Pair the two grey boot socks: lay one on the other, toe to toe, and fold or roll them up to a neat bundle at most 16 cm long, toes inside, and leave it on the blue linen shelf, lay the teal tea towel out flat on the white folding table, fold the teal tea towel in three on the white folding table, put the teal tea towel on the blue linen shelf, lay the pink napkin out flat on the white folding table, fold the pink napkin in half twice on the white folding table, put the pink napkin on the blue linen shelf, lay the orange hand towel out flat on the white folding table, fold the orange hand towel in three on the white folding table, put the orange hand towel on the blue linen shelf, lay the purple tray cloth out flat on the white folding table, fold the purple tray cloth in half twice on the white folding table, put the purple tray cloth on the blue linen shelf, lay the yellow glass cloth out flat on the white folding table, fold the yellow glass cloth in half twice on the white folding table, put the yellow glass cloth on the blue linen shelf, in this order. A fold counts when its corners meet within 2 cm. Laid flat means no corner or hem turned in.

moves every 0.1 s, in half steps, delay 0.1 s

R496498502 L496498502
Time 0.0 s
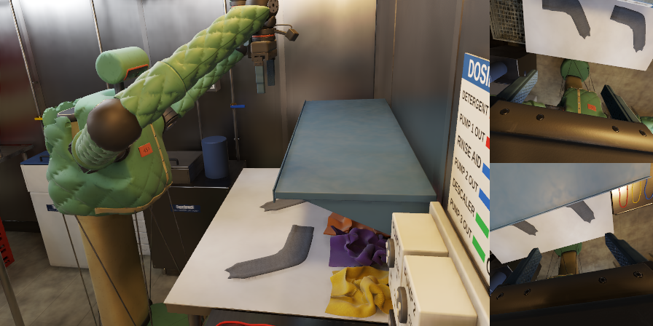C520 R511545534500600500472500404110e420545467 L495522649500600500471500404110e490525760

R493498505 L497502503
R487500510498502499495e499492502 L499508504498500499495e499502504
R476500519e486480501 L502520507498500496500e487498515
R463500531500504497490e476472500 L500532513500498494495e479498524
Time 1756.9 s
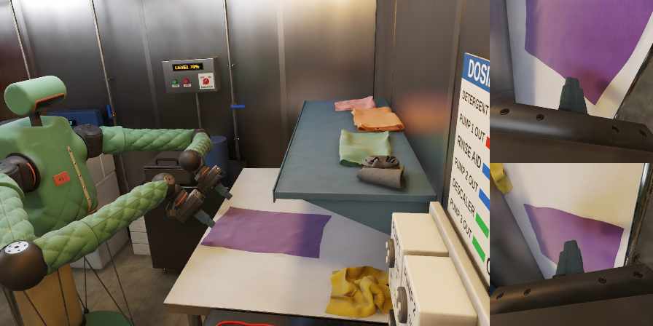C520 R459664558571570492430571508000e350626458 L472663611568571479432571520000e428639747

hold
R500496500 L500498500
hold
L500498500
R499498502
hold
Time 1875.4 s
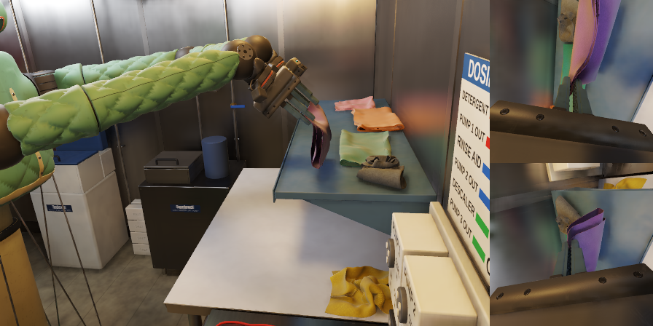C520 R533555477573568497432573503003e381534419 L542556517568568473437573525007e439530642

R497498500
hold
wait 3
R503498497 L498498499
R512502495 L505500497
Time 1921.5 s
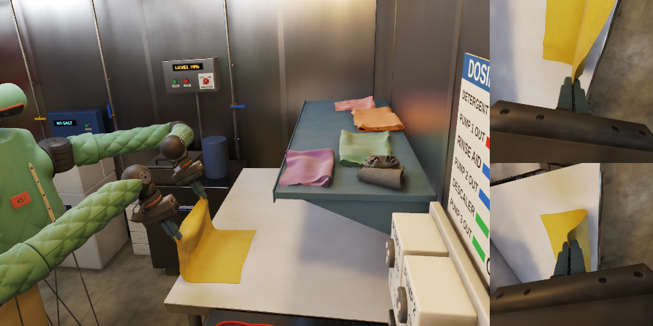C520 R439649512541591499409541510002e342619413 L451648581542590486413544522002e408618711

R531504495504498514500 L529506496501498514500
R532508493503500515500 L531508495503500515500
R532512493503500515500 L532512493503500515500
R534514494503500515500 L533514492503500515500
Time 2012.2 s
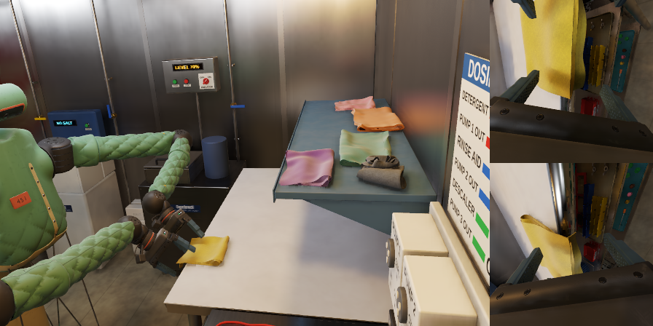C520 R435685537575566503434575497105e350625420 L440685563566566463443576532105e410628707

R501506496 L501508496
R501510496 L500510497
R500512497 L500510497
R500512497 L500508497
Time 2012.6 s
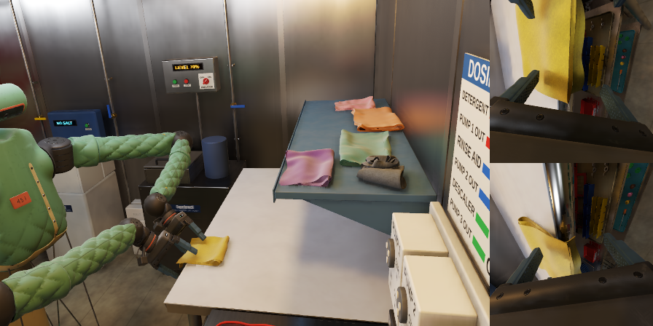C520 R436688536575566503434575497105e350626420 L441688563566566463442575532105e410629707

R500508497 L498506499
R498504499 L498502499
hold
hold
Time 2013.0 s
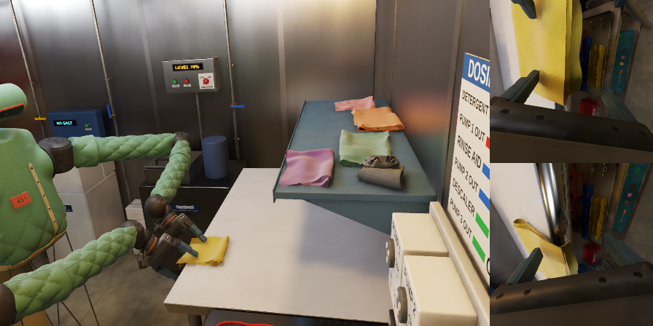C520 R436690536575566503434575497105e350628420 L442690563566566463443576532105e410630706

R498496499
hold
R498498499 L497498500
L497500500
R497500500
R497500500 L497500497
R497500497 L497500497
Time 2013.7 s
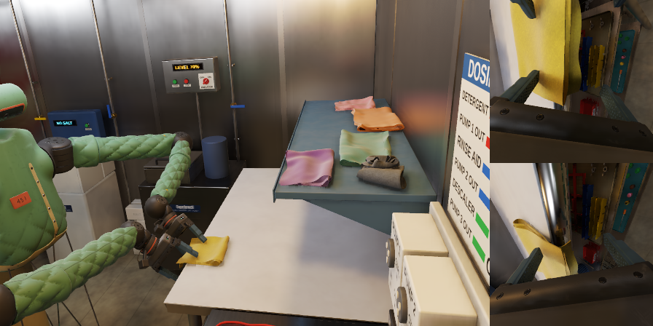C520 R436690536575566503434575497105e350628420 L442690563566566463443576532105e410631706

R497500497 L498502499
R497502500
L497500500
R498500499 L498500499
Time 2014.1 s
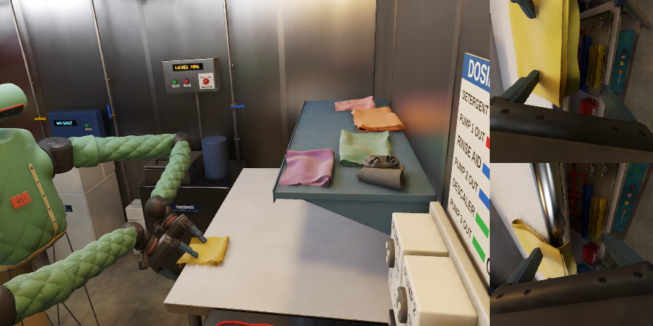C520 R436691536575566503434575497105e350629420 L442691563566566463443576532105e410631706

R500500497 L500500497
R503500497 L503500497
R505500497 L505500497
R507500498 L508500497
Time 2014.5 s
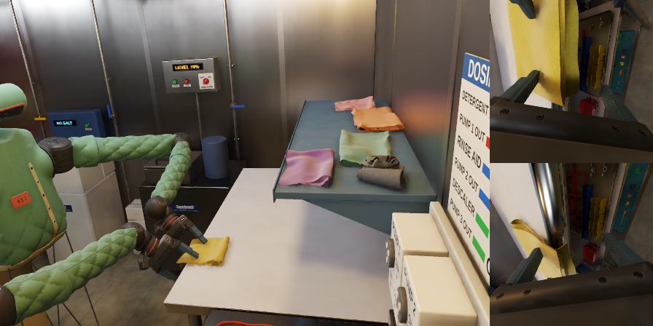C520 R437691536575566503434575497105e350629420 L442691562566565463443576531105e410632706

R507500498 L508500497
R507500498 L508500497
R505500497 L507500498
R504500498 L504500498
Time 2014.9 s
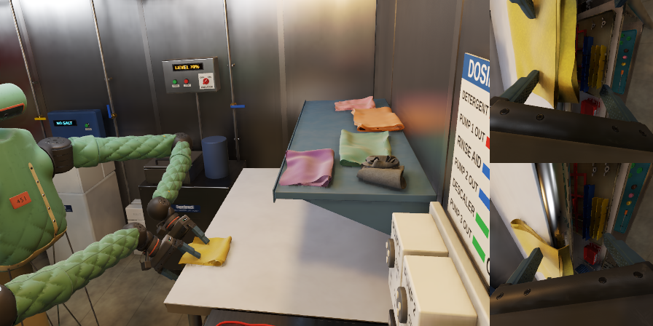C520 R439691535576566503435576497105e350629420 L444691562566565463443576531105e410632706

R501500498 L501500498
L500500497
hold
L498500499502498501500
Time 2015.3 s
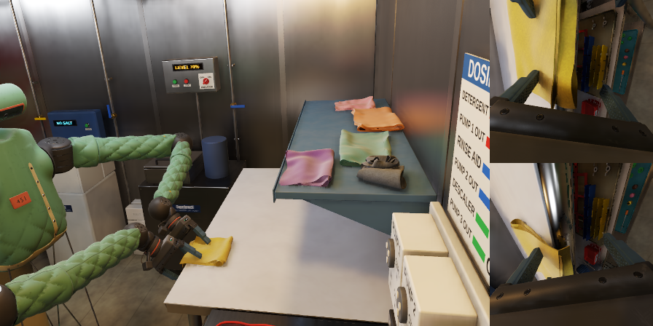C520 R440691535576565503435576497105e350629420 L445691562566565463443576531105e411632706

hold
hold
R498496499 L498494499
R500490497502500501497 L498488499502500501497
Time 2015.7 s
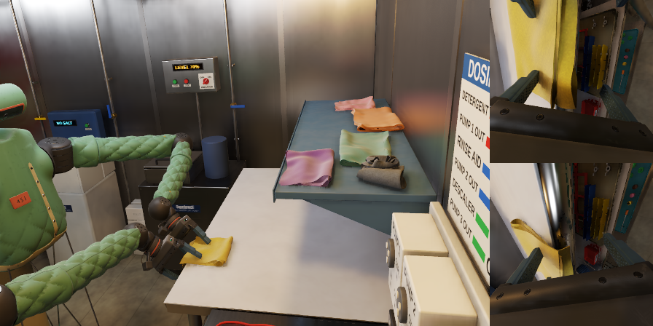C520 R440691535576565503435576497105e350629421 L445691562567565463443576531105e411632705

R501482496 L498482499
R501476496500500500495 L498476499500502500495
R500474497 L500474500
R501480498500500500497 L501478498498500499500
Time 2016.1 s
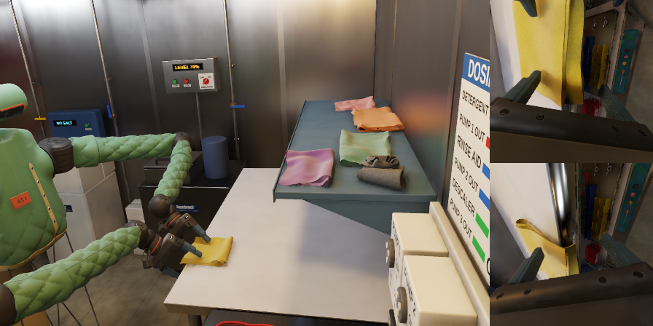C520 R440688535575566503434575497100e350627420 L446688562566565463443576531100e411630706

R504486498 L503484497
R505490497500500500497 L503490497500500497494
R504492495 L505492497
R504494495501500498496 L504492498500500497496
